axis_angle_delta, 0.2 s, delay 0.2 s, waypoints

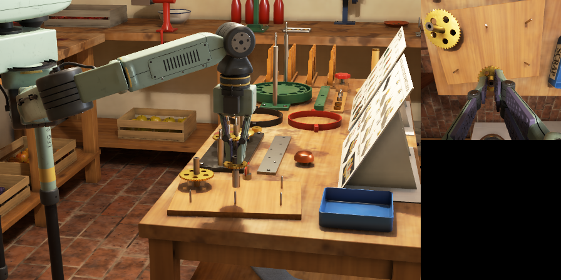R 760 77 132, 0 0 -100, 94 35 0, 12. Base. Camera 1512 -1152 603, -53 80 -29, 84 55 -1

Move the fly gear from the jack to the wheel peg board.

position: -0.1 0.0 -1.4; rotation: 0.05 0.99 -0.10 0.2; gripper: 0.0
base: -0.1 0.0 0.0
